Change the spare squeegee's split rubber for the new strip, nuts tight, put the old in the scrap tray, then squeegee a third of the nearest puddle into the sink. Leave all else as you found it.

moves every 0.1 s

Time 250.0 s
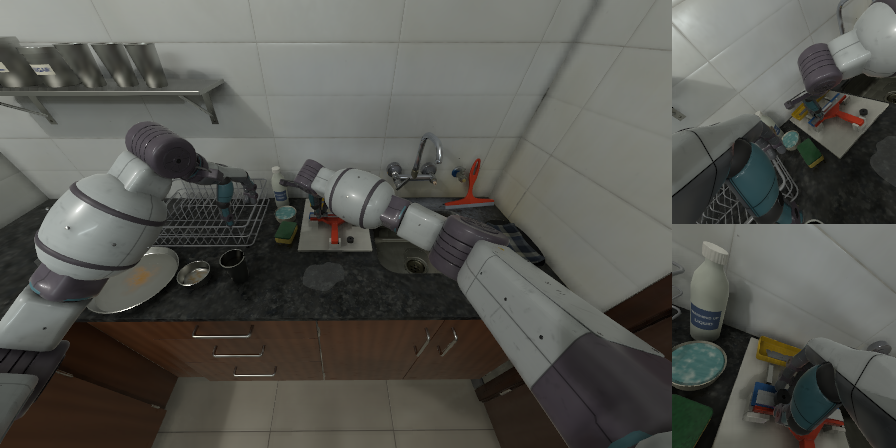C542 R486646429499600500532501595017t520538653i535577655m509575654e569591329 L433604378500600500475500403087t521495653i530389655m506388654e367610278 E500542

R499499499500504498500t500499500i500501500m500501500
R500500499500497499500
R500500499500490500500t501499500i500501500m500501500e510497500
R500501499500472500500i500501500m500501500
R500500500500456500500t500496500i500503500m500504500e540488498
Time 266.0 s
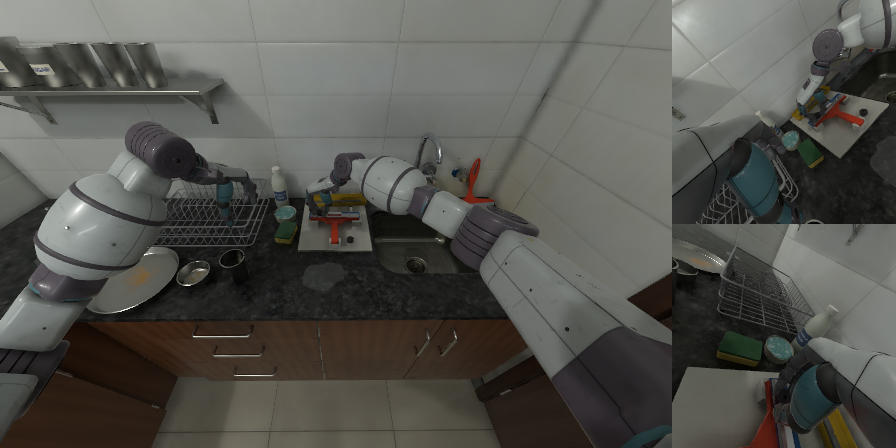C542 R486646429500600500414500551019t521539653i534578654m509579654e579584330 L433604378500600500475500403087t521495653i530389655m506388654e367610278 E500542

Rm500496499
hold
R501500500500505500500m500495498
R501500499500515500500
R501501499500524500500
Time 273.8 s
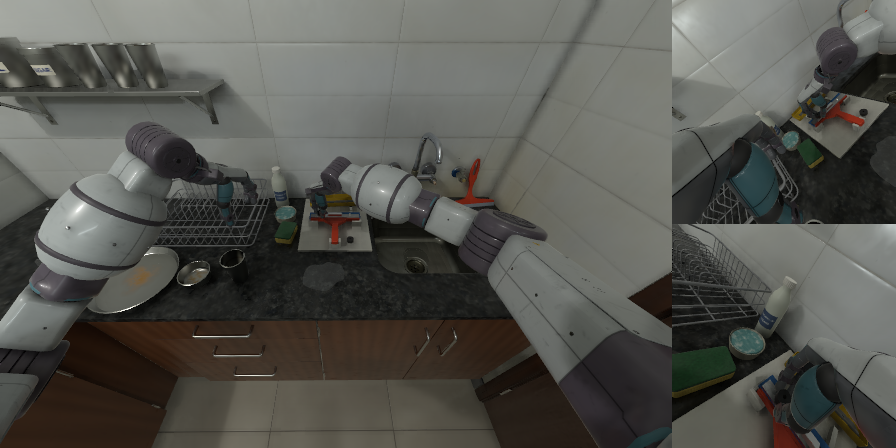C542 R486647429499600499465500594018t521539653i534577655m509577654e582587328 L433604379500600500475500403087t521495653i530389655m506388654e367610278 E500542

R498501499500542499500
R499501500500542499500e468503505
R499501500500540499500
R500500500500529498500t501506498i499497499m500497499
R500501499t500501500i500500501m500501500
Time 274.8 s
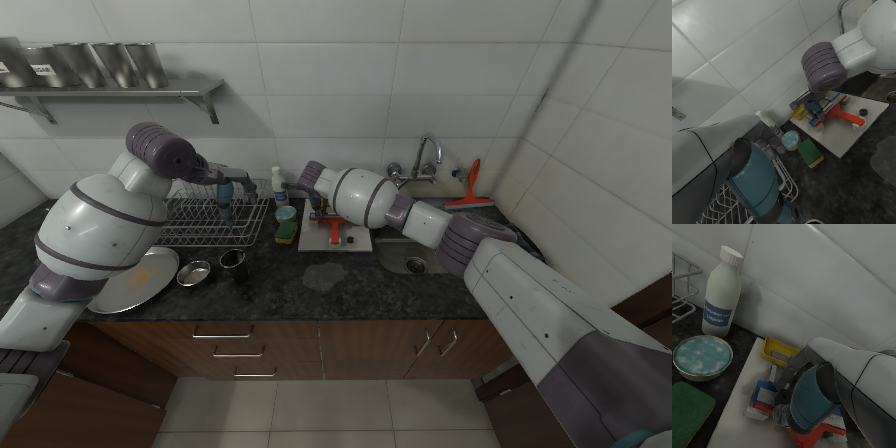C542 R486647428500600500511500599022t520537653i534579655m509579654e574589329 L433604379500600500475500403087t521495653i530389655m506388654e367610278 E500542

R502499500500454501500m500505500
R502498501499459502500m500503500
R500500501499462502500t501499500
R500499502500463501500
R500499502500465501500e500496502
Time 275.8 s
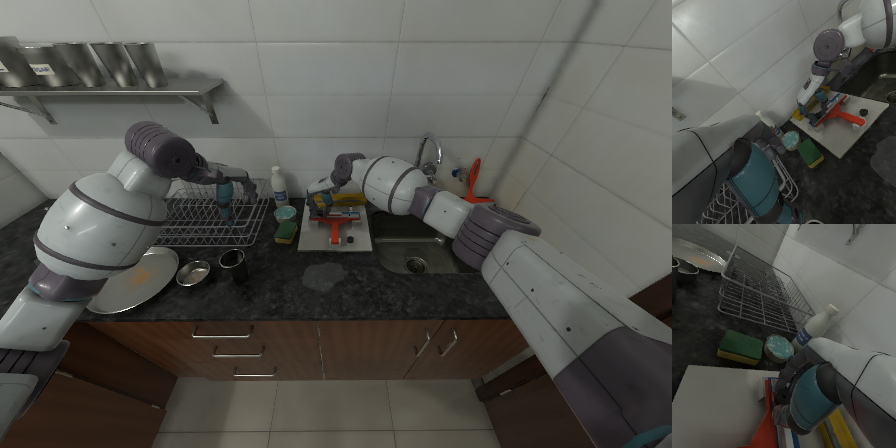C542 R486646429500600500414500550022t521537653i534578654m509580654e579584330 L433604378500600500475500403087t521495653i530389655m506388654e367610277 E500542

Rt500501500i499501500m500500499
Rt501505498i499499499m500500499
Rt501509498i499497499m500498499
Rt501508498
Ri499495499m500497499
Rt501507498m500496499
Ri499495499
hold
Rt501508498
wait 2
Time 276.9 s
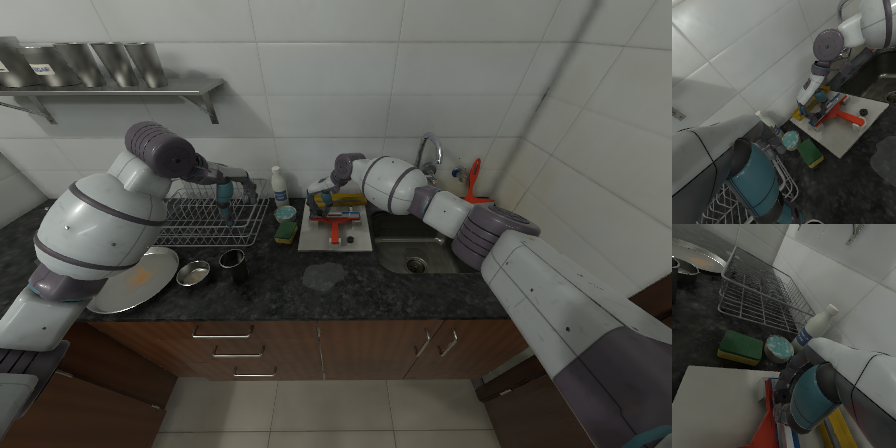C542 R486646429500600500414500550018t521539653i533578654m509577654e579584330 L433604378500600500475500403087t521495653i530389655m506388654e367610278 E500542

R500500500500511500500
R499500500500522500500
R499499500501530500500e510508494
R499500500501533500500t502510498i500494499m499496499e504516493
R499500500500537500500t502512497i499494498m499495498
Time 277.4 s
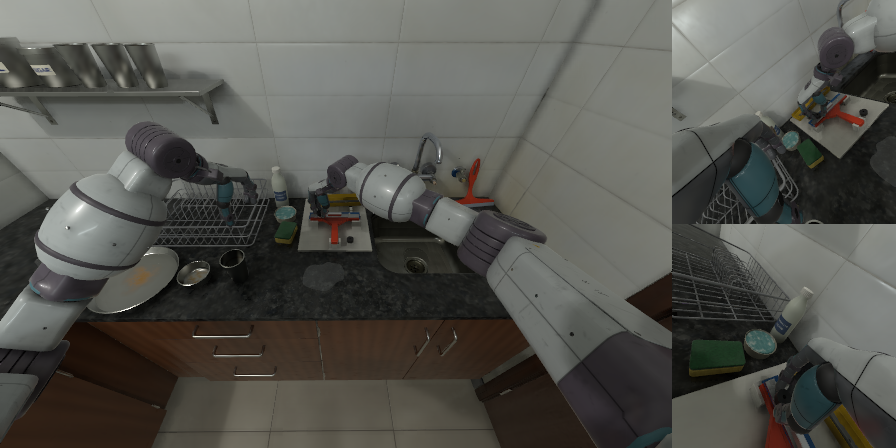C542 R486647429500600500438500579018t521539653i534578654m509577654e583587328 L433604379500600500475500403087t521495653i530389655m506388654e366610278 E500542

R499500499500539500500
R499500499501541499500t502513497i499493498m500494498
R499500499501543499500
R499499500500543499500e468504505
R498499500500540499500
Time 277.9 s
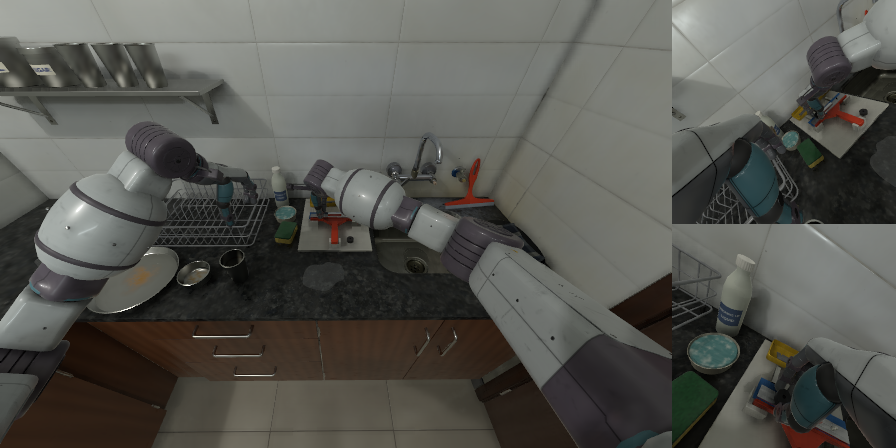C542 R486646429498600499513501599017t520539653i534577654m509577654e575591328 L433604379500600500475500403087t521495653i530389655m506388654e367610278 E500542

R498499500500532498500t501508498i499496499m500496499
Rt500501500i500499500m500499500
R500499500500503498500t500499500i500501500m500501500
R501499499500497499500
R501500499500489499500t501500500i500501500m500501500
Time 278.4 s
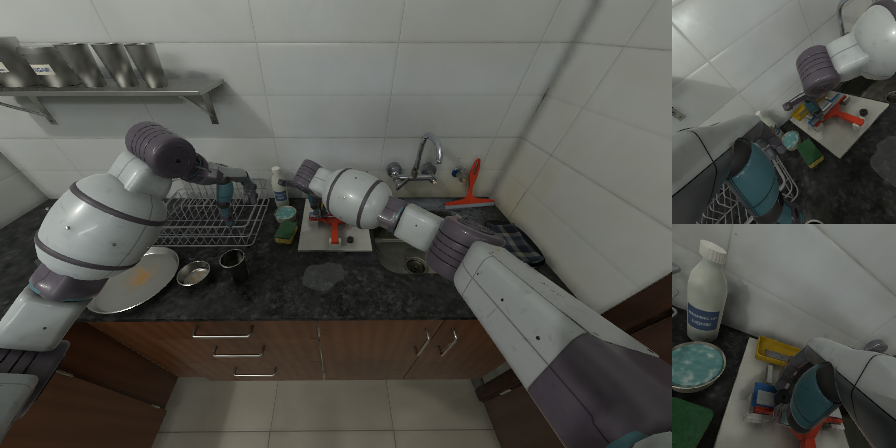C542 R485646428500600500530500595021t520537653i534579655m509578654e567592329 L433604378500600500475500403087t521495653i530389655m506388654e366610278 E500542

R500500500500470500500t500499500i500501500m500501500e529496498
R500500500500455500500t500496500i500504500m500504500e541487498
R503500500500452501500m500504499
R503499500500457501500
R502501500499460502500m500501500e517493499
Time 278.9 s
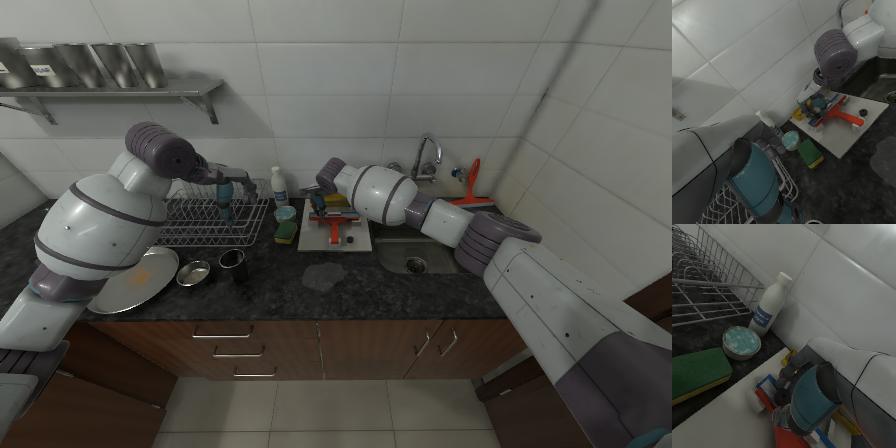C542 R485647428501600500460500592029t520534653i534583655m509583654e581588328 L433604379500600500475500403087t521495653i530389655m506388654e366610278 E500542

R500500501499462502500t501499500i499500500
R501499502500464502500m500500501
R501500501500466501500
R501500501500468501500t501503500i500498500m500499500
R499499501499479501500t500506500i500495500m500495500
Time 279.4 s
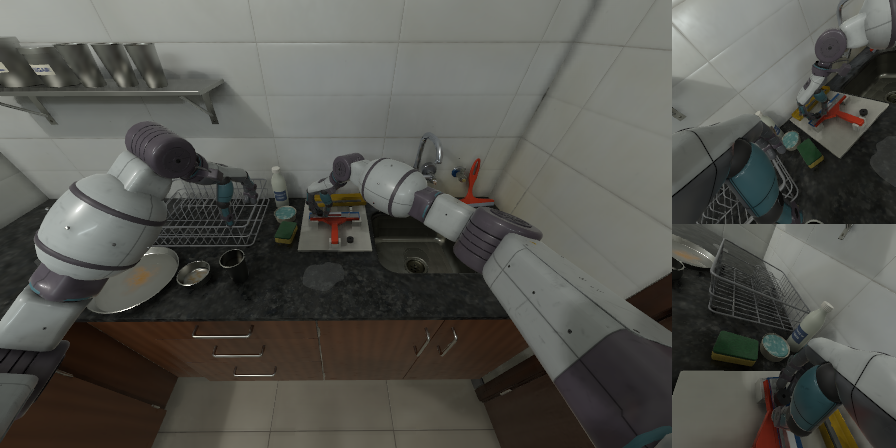C542 R486646429500600501415500553027t521534653i534582655m509582654e580586329 L433604378500600500475500403087t521495653i530389655m506388654e366610278 E500542

R499500500499491501500i500495500
Rt500504500i500499500m500495500
R501500500t501503499i500499499m500500499
Rt501508498i499496499m500498499
Rt501509497i499494498m500498498
Rm500497499
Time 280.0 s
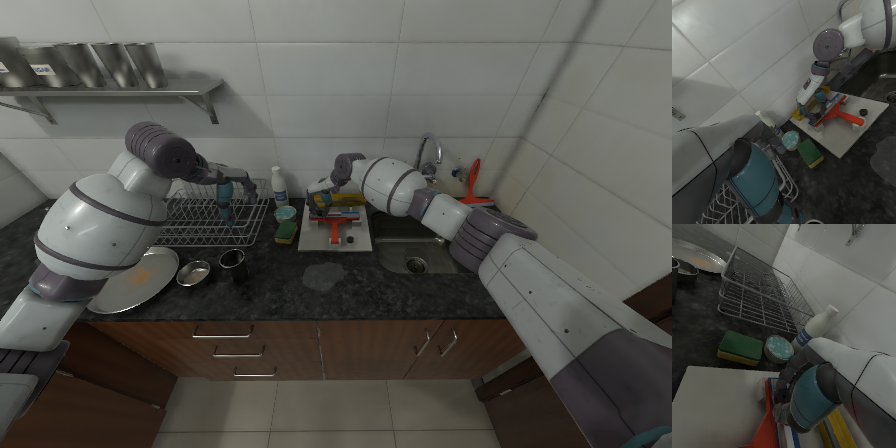C542 R486646429500600500414500550019t521539653i534579655m509578654e579586329 L433604378500600500475500403087t521495653i530389655m506388654e367610278 E500542

R500500500500502500500t501509498i499493499m500496499
R500500500500511500500i499494499
R500500499500521500500t501509498
R500500499500528500500
R500500499500532500500t502511497i499494498m499496498
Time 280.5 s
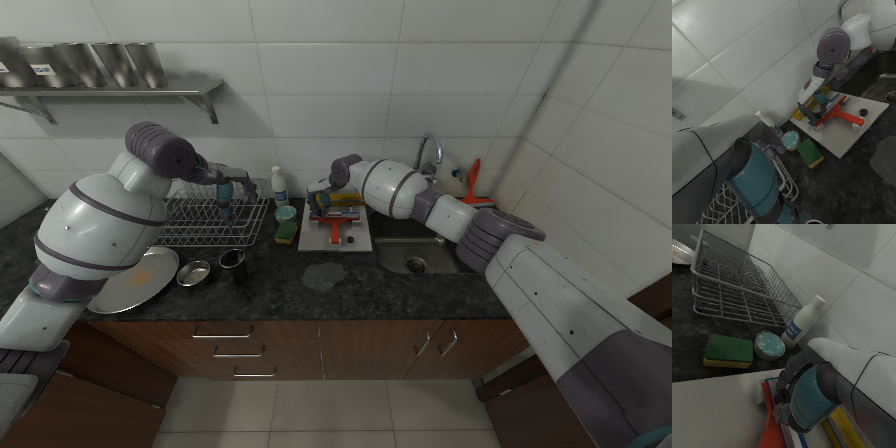C542 R486646429500600499429500570018t520539653i533578655m509578654e582586329 L433604378500600500475500403087t521495653i530389655m506388654e367610278 E500542

R500500500500535500500t503513497i499493498m499495498
R499500500501538500500i499492498m500494498
R499500500501541499500t503514496
R499500500500543499500t503513496
R499500500500543499500
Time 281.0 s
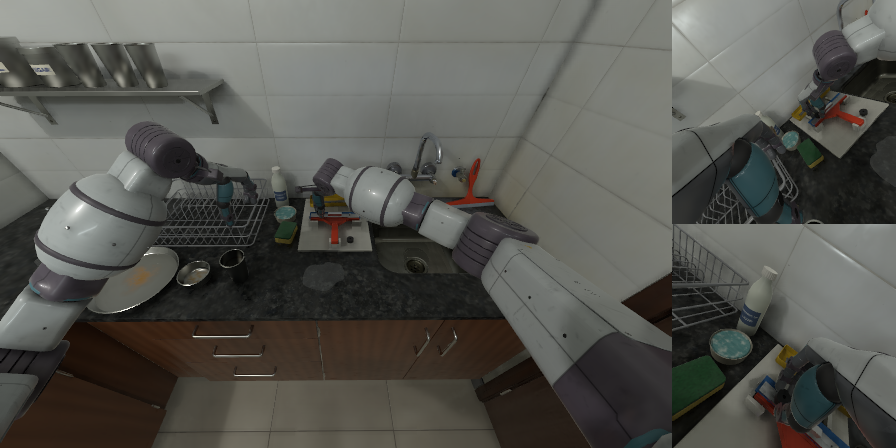C542 R486646429499600499489500599018t520540653i534578655m509577654e579589328 L433604378500600500475500403087t521495653i530389655m506388654e366610278 E500542

R499500500500541498500
R499500500500534498500t502508498i499495499m499497499e466500505
Rt500502500i500499500m500499500
R500500499500504498500t500499500i500501500m500501500
R500501499500497499500
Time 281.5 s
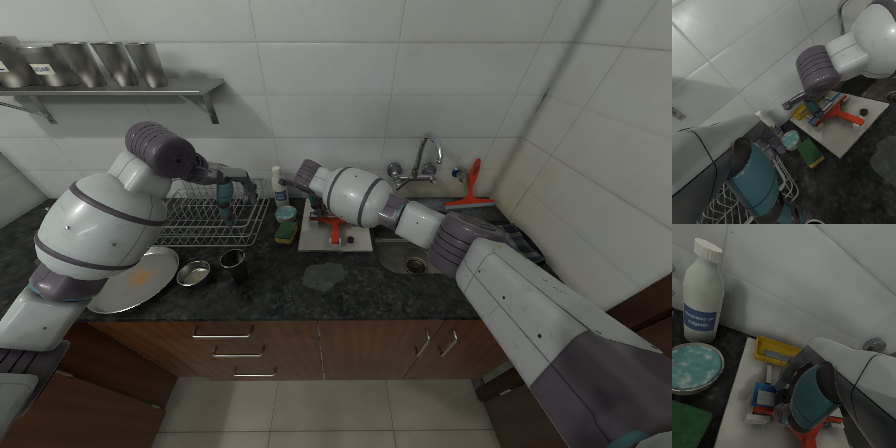C542 R486646429499600500533500594020t520538653i534578655m509578654e568590330 L433604378500600500475500403087t521495653i530389655m506388654e367610278 E500542

R501501499500490500500i500501500m500501500
R501501500500472500500t500499500i500501500m500501500
R501501500500456500500t500496500i500504500m500504500e539489497
R503500500500452500500t500495500i500505500m500506500
R503498501500457501500t500497500i500504500m500504500
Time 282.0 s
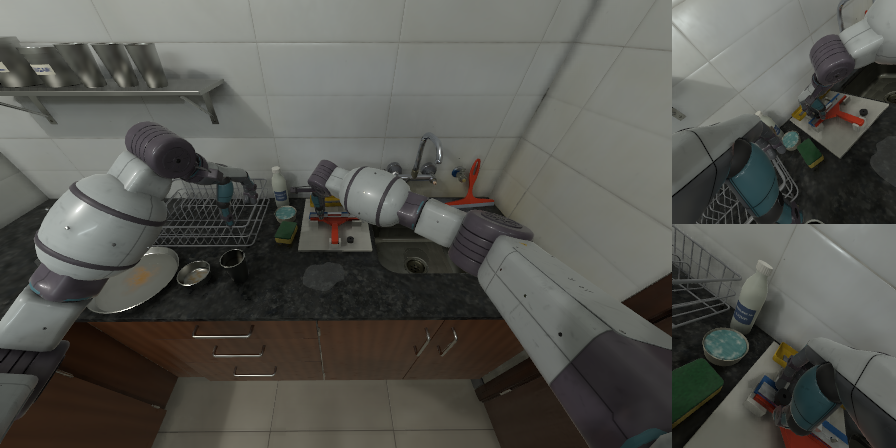C542 R486647429501600500482500598027t520535653i534583655m509582654e579587329 L433604379500600500475500403087t521495653i530389655m506388654e367610278 E500542

R501500500499460502500t501498500i500501500m500501500e518494499
R501500501499462502500
R501498501500464502500
R500499501500465501500
R500498501500467501500t501502500i500497499m500499500
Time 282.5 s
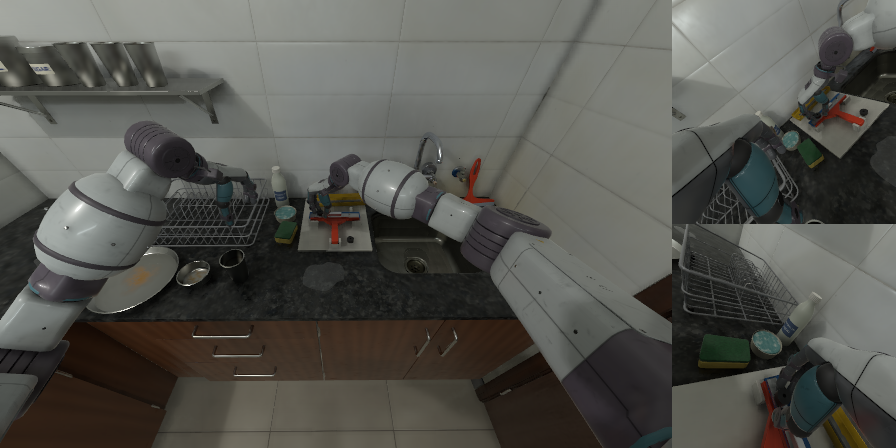C542 R486646428501600501425500567030t521533653i534584655m509583654e583584329 L433604378500600500475500403087t521495653i530389655m506388654e366610277 E500542

R499499500499478501500t501505500i500493499m500496500
R500500501499491501500i500494500m500496500
Rt500504500m500496500
Rt500499500i499500500m500501500
Rt500504499i499499499m500499499
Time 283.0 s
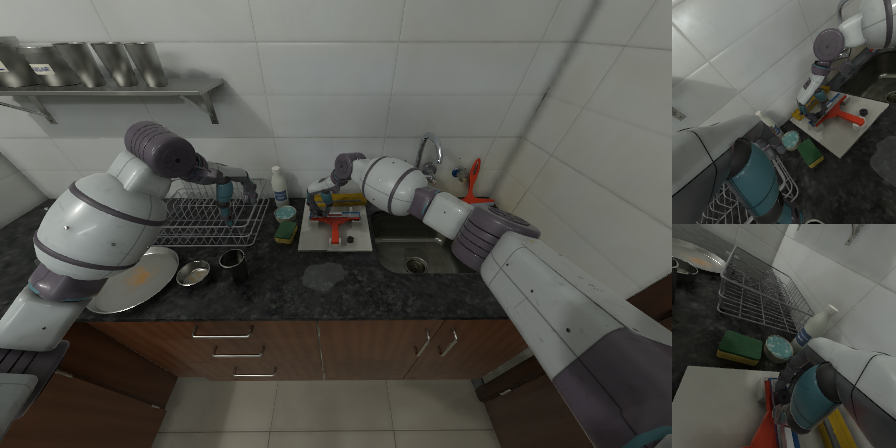C542 R486646429500600500414500551022t521537653i534579655m509580654e579585330 L433604378500600500475500403087t521495653i530389655m506388654e367610278 E500542

R500500500t500505499i499498499
hold
R500500500500501500500i500497499m500498500
R500500500500509500500t501506499i500496499m500497500
R500500499500519500500t501507498m500496499
R500500499500528500500t501509498i499496499
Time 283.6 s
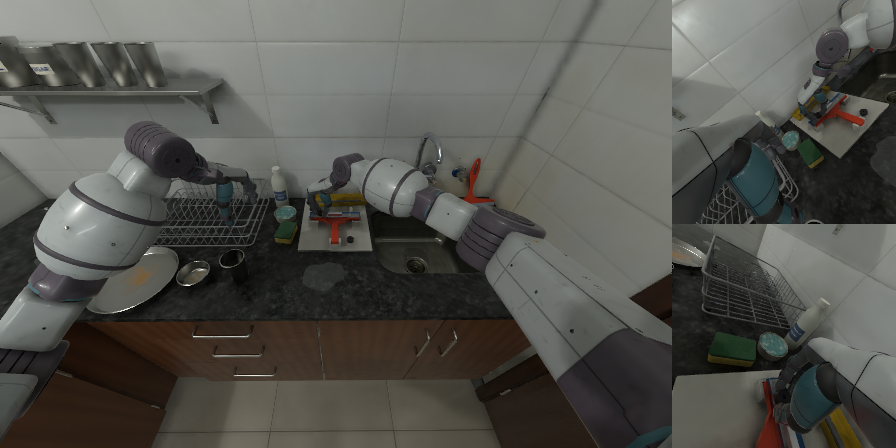C542 R486646429500600500421500561019t521539653i534578654m509579654e582585329 L433604378500600500475500403087t521495653i530389655m506388654e367610277 E500542

R500500499500533500500t502510497i499495499m499495498
R499500499501535500500t502511497i499494498
R499500499501537500500
R499500500500539499500t502512497i499492498m500494498
R499500500500541499500
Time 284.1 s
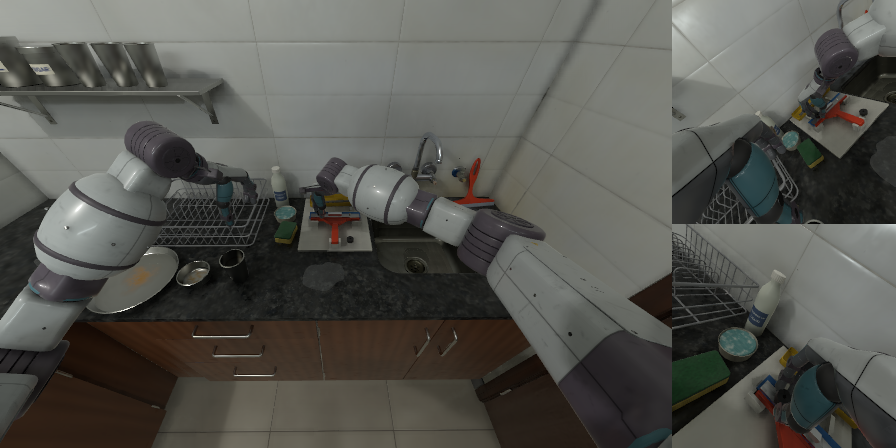C542 R486646428499600499479501598017t521540653i534577654m509578654e582586328 L433604378500600500475500403087t521495653i530389655m506388654e366610278 E500542

R498500500500543499500
R499500500501542499500
R499500501501536498500t501509498i499495499m500496499e464500505
R499500500500521498500t501503499i500498499m500499499
R500499500500506498500t501500500i500501500m500501500
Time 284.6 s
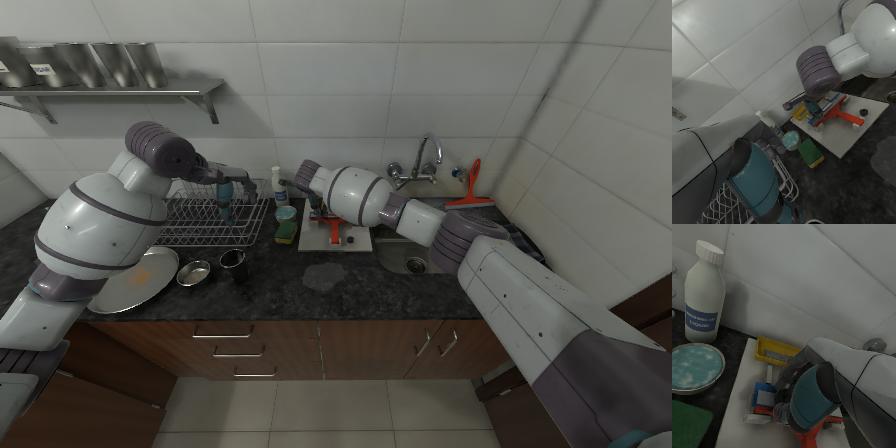C542 R486646429499600500533500594019t521539653i535578654m509578654e568589330 L433604379500600500475500403087t521495653i530389655m506388654e367610278 E500542

R501501499500498499500t501500500
R501499500500493499500t500499500i500501500m500501500
R501500500500476500500i500501500m500501500
R501500500500458500500t500497500i500503500m500503500e538490497
R503500500500452500500t500497500i500503500m500504500
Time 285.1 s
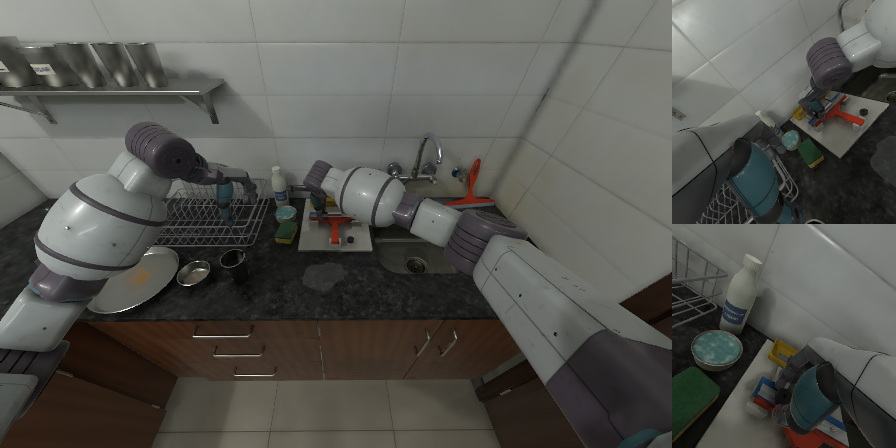C542 R486647428501600500493500600024t521536653i535581655m509581654e576587329 L433604379500600500475500403087t521495653i530389655m506388654e367610278 E500542

R503498501500457501500m500502500e529487498
R502501500499461502500t500498500i499502500
R501500502499463502500
R500499502500464502500
R501499501500466501500
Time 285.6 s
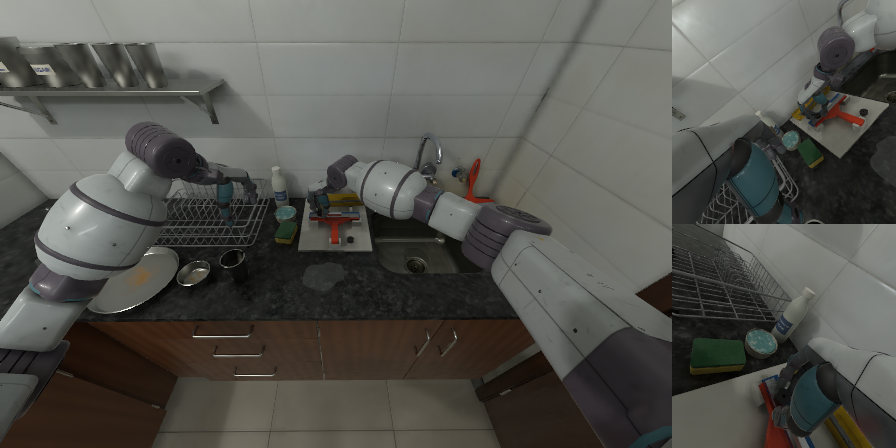C542 R486647429501600501432500574028t521534653i534583655m509582654e584583329 L433604379500600500475500403087t521495653i530389655m506388654e367610278 E500542

R501499501499467501500t500499500m500501501
R500499501499474501500t500503500i500497500m500498501
R499500500500486501500t500505500i500495500m500496500
R500500500500496501500t500504500i500495500m500495500
Rt500501500i500499500m500499500
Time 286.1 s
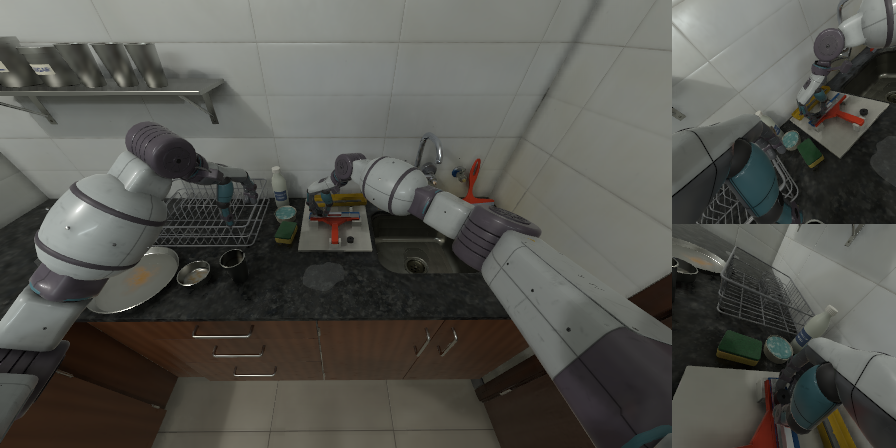C542 R486646429500600501414499551021t521537653i534580655m509578654e580584330 L433604378500600500475500403087t521495653i530389655m506388654e367610278 E500542

R501500500t501502499i500499499m500500499
Rt501506499i499497499m500498499
Rt501504499i499497499m500498499
hold
Rt500505498i500496499m500498499
Rt500507498
Rm500497499
Ri499496499
hold
R500500500500505500500i499495499
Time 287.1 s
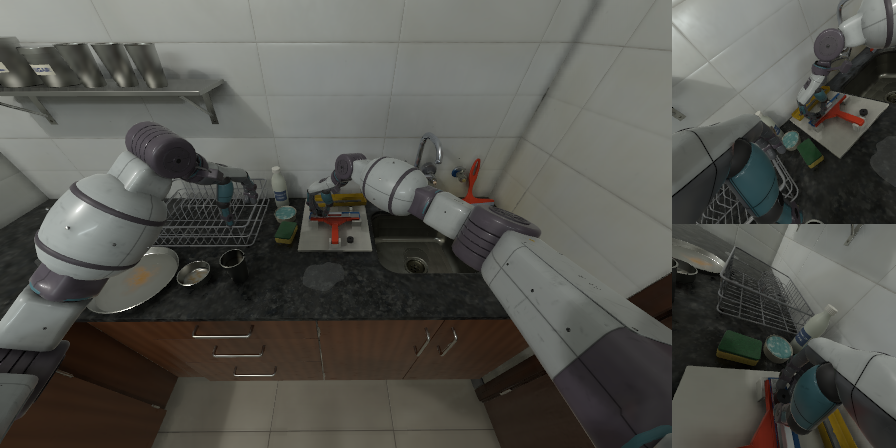C542 R486646429499600500414499551019t521539652i534579654m509577653e580585330 L433604379500600500475500403087t521495653i530389655m506388654e367610278 E500542

R500500500500515500500e510494500
R499501499500525499500e511500498
R500501500500532499500t502509498m500497499e506513494
R499501500500535500500t503510498i499495499m500496499
R499501500500538500500t503511497m500495498
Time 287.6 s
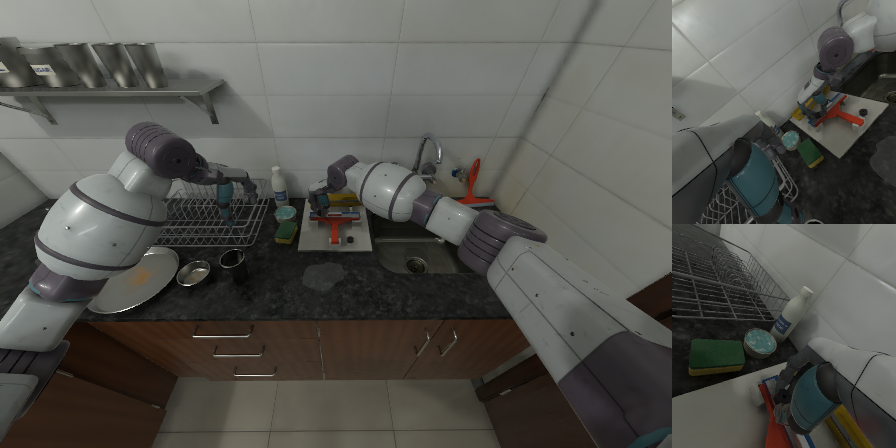C542 R486647429500600499443501582018t520539652i534578654m509577653e583587328 L433604379500600500475500403087t521495653i530389655m506388654e366610278 E500542

R498501500501540500500
R498501500501542499500t502512497i499493498m499494498
R498501499500544499500
R498501500500542499500
R498501500500538498500t502510498i499495499m500495499e464502505
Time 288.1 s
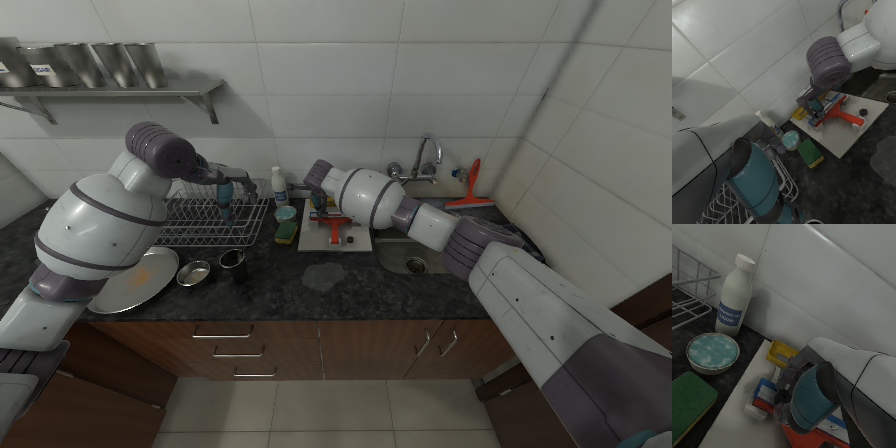C542 R486647429498600500513501599017t520540652i534578654m508577653e573591328 L433604379500600500475500403087t521495653i530389655m506388654e367610278 E500542

R499501499500524498500t501504499i500498499m500498499
R500501499500509498500t501500500i500501500m500501500
R501501499500499499500t500499500
R501501500500495499500i500501500m500501500
R501501500500480499500t500499500i500501500m500501500
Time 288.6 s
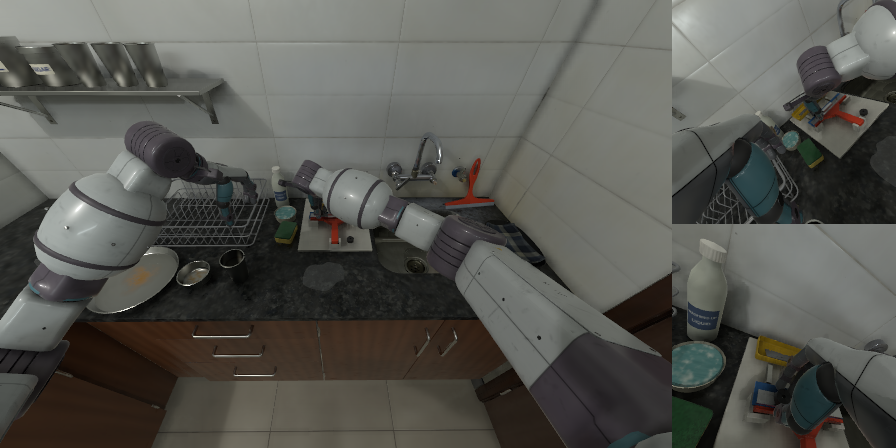C542 R485646428500600500530500595020t520538653i534580655m508578654e568591329 L433604378500600500475500403087t521495653i530389655m506388654e366610278 E500542

R500501500500461500500t500498500i500503500m500503500e536491497
R503501500500452500500t500497500i500503500m500503500
R503498500500454501500e532487498
R502501500499459502500
R501499501499462502500t501498500m500501500
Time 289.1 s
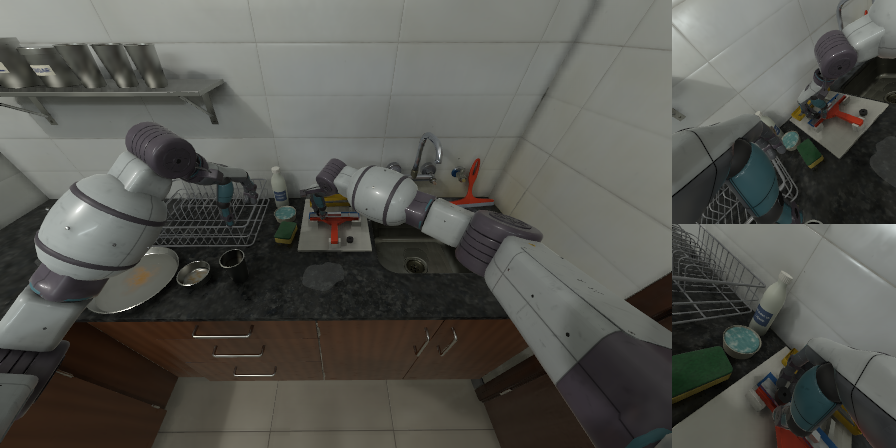C542 R486647429502600500460500592027t520535653i534583655m508581654e582587328 L433604379500600500475500403087t521495653i530389655m506388654e366610278 E500542

R501499501499463502500t501499500
R500499501500464502500
R501500501500465501500
R500499501499473501500t500502501i500497500m501498501
R499499501499486501500t500504501i500495500m501497501
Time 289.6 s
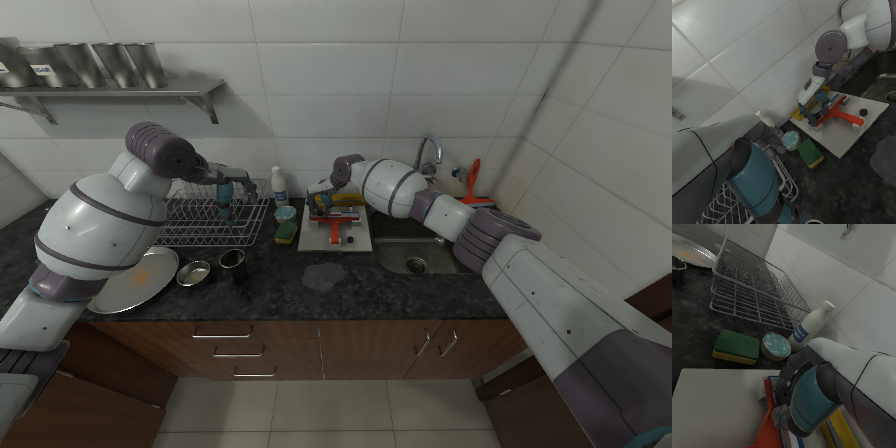C542 R486647429501600500416500553028t521534653i534583655m509582654e580586329 L433604379500600500475500403087t521495653i530389655m506388654e366610278 E500542

Ri499500500m500496500
Rt500501500i500499500m500500499
Rt501504498i499498499m500499499
Rt501508497i500495499m500497499
Rt501504498i500497499m500498499
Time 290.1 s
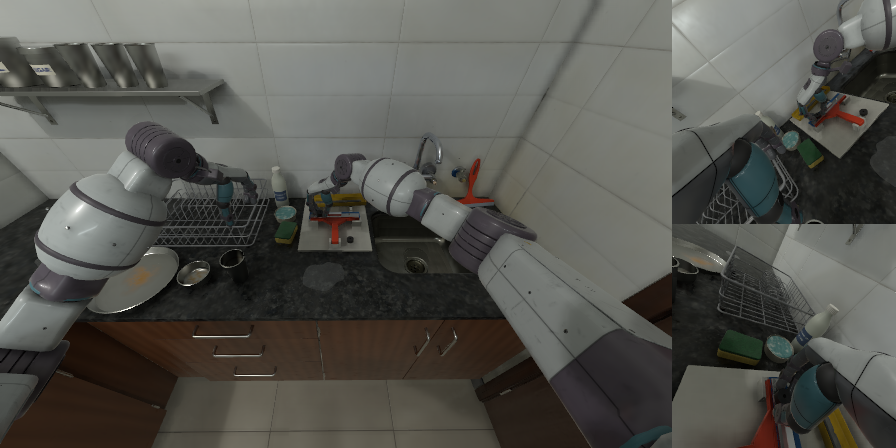C542 R486647429500600500414500551020t521539652i534580654m509579654e578586329 L433604379500600500475500403087t521495653i530389655m506388654e367610278 E500542

Rt500504499i500497499m500497499
R500499500500506500500t500505499i499497499
R501499500500516500500t501507498i499496499m500497499e512496499
R501500499500525500500t501508498e514500497
R500500499500531500500t502508498m499496499
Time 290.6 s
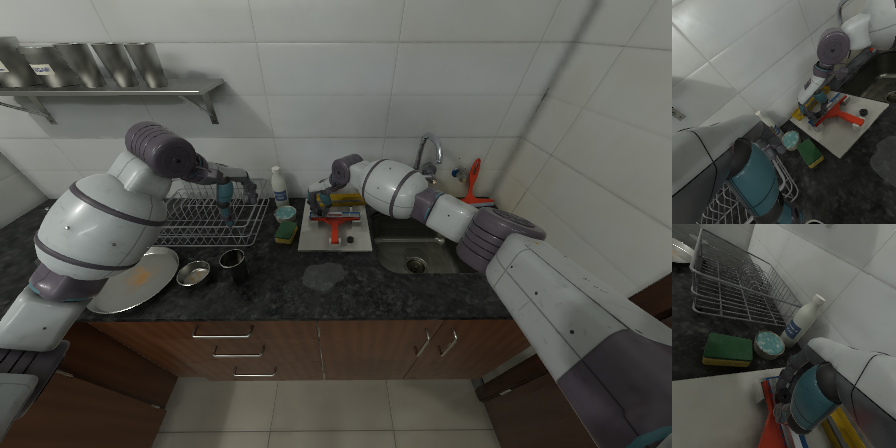C542 R486647429500600499429500570019t521540652i533579654m509579654e582586329 L433604378500600500475500403087t521495653i530389655m506388654e366610278 E500542

R499500499500534500500t502510498i499495499m499495499
R499499499501536500500t502511498i499494499
R499501499501539499500t502511497m500495498
R498501499500542499500i499493498m500494498
R498500500500544499500t501511497i499492498
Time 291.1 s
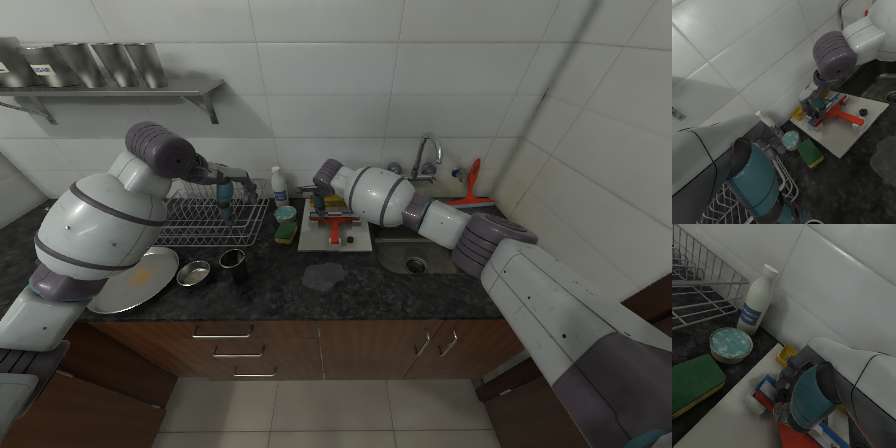C542 R486647429499600499489501599017t521540652i534579654m509577654e580589328 L433604378500600500475500403087t521495653i530389655m506388654e366610278 E500542

R498500500500542499500e466504505
R498500500501539498500t501511497i499493498m500496498
R498499499501526498500t501505499i500497500m500498500
R499500499500510498500t501500500i500501500m500501500
R501499500500499499500
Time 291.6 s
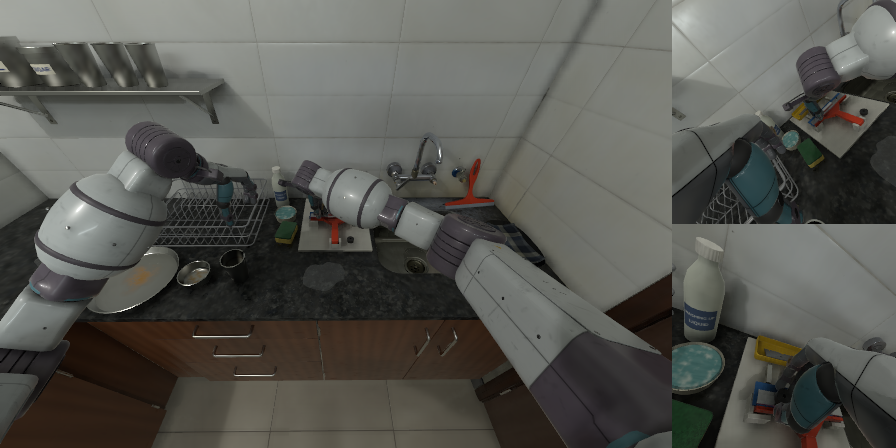C542 R486647429500600500533500594020t521539653i534580655m509578654e568590329 L433604378500600500475500403087t521495653i530389655m506388654e367610278 E500542

R501500499500496499500t501499500i499501500
R501500499500482499500i500501500m500501500e518497499
R500500499499462500500t500498500i500502500m500502500e535491498
R502500500499452500500t500497500i500503500m500504500e541487498
R503500500500454501500i500502500m500502500
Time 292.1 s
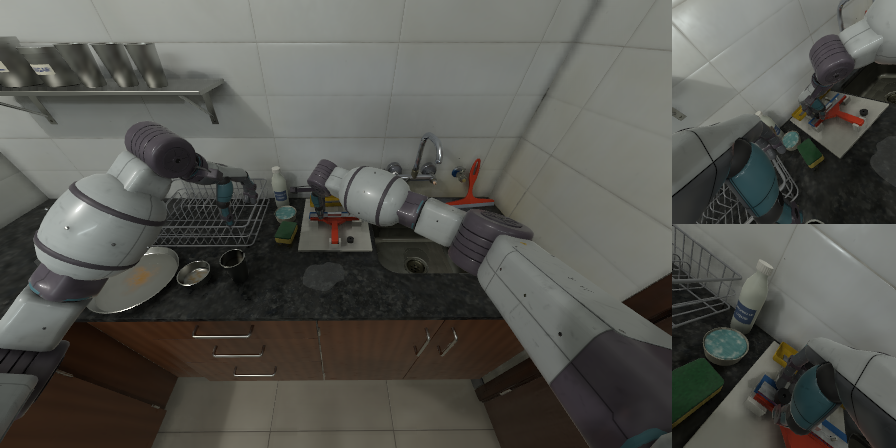C542 R486647428502600500482500598025t522536653i534583655m509581654e578587329 L433604378500600500475500403087t521495653i530389655m506388654e366610278 E500542

R502500500500459502500
R501500501499461502500t500498500i500499500m500501500e513494498
R501500501499463502500t500499500
R501500501500465502500
R501501500499466501500
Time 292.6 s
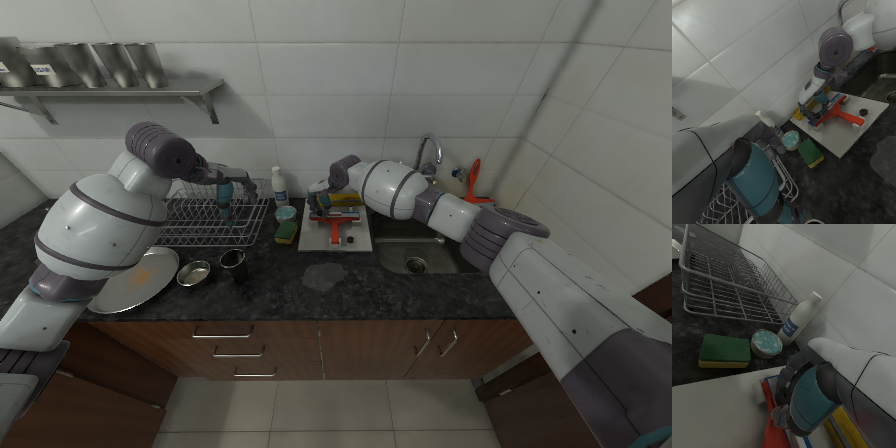C542 R486647429501600501426500567028t522535653i534583655m509582654e583585329 L433604378500600500475500403087t521495653i530389655m506388654e367610278 E500542

R500500501499471501500t500502501i500496500m500498501
R499499501499484501500t500504501i500499500m500496501
R500501500500495501500t500504500
Rt500502499i500498499m500500499
Rt500506498i499494499m500497498
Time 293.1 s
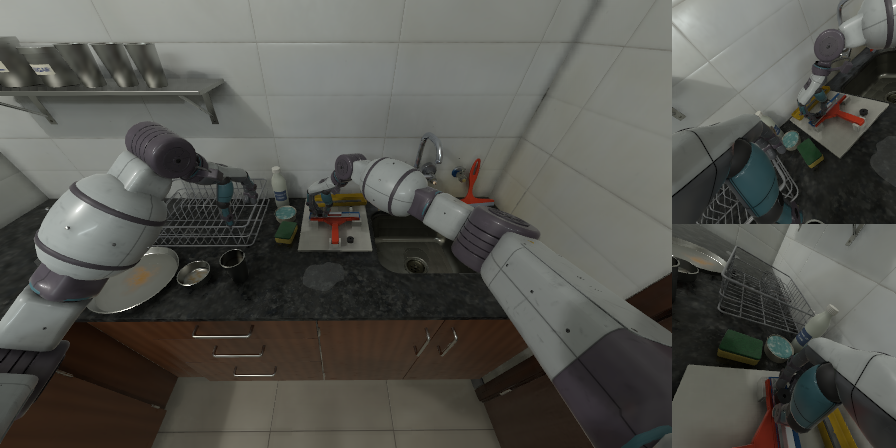C542 R486647429500600501414500550022t522538653i534581655m509580654e580585329 L433604378500600500475500403087t521495653i530389655m506388654e367610278 E500542

Rt501511497i499492499m500495498
Rt501510498i499493499
Rm500497499
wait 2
R500500500500505500500
R500500500500515500500e509495500
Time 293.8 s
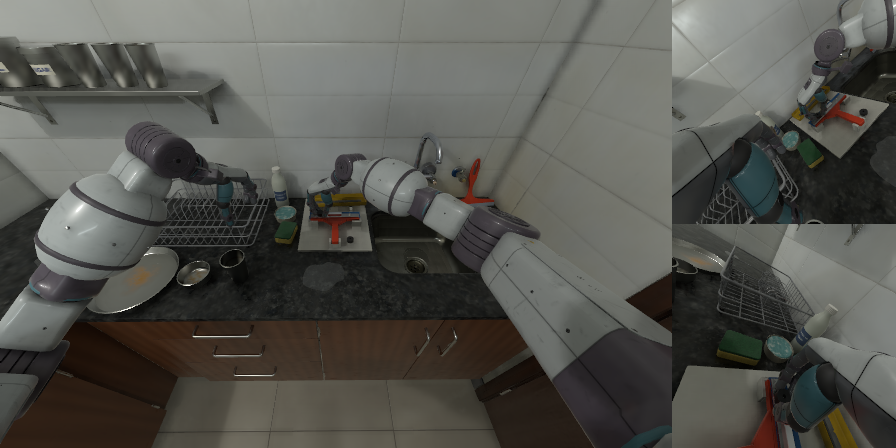C542 R486647429500600500415500553018t522540653i534579655m509578654e580585329 L433604378500600500475500403087t521495653i530389655m506388654e367610278 E500542

R499500499499524500500i499494498m500497499e511500497
R499501499500532500500e507514493
R499502499500536500500t502511497i499494498m500496499
R500500500501539499500t503512496i499493498m500495498
R500500500501540499500t503513496
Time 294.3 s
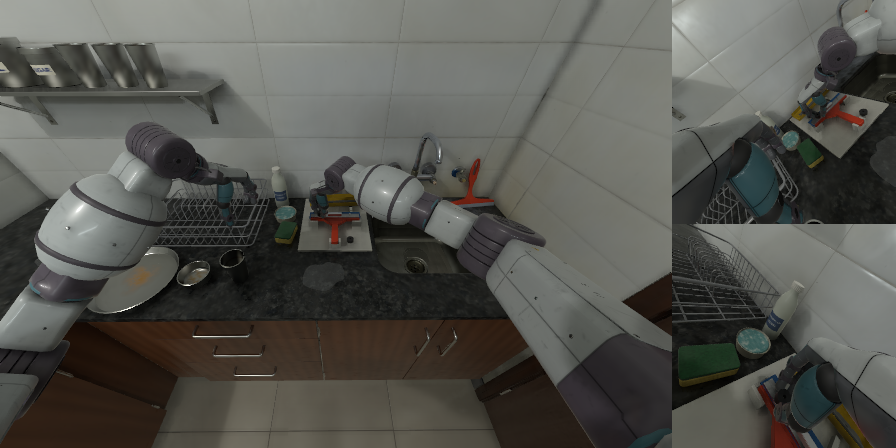C542 R486647429499600499455500589017t521540653i534578654m509578654e582589327 L433604379500600500475500403087t521495653i530389655m506388654e366610278 E500542

R499501500501542499500
R499501500500544499500
R499501500500542499500
R499501500500538498500t502511497i499494498
R499500500500524498500t501504499i500497499m500498499
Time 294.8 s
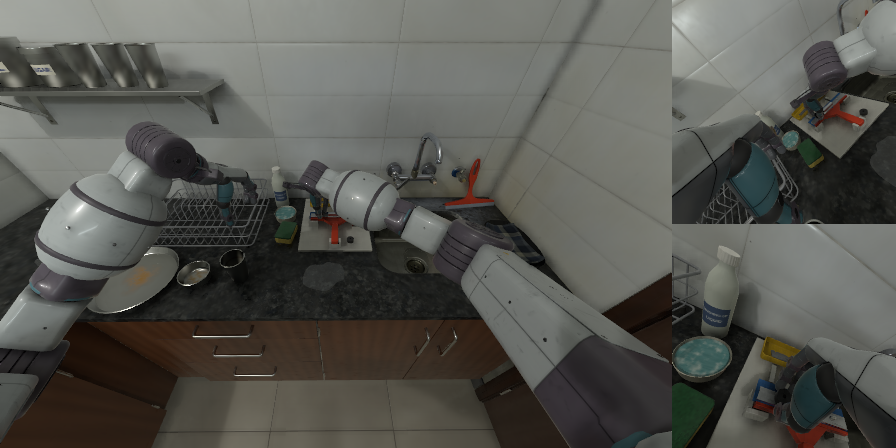C542 R486647429498600500525501597017t521540653i534578654m509578653e569593328 L433604379500600500475500403087t521495653i530389655m506388654e367610278 E500542

R499500500500509498500t500499500i500501500m500501500
R501501500500499499500
R501501500500495499500i500501500m500501500e505497501
R501501500500480499500t500499500i500501500m500501500
R500500500500460500500t500498500i500503500m500503500e537491498
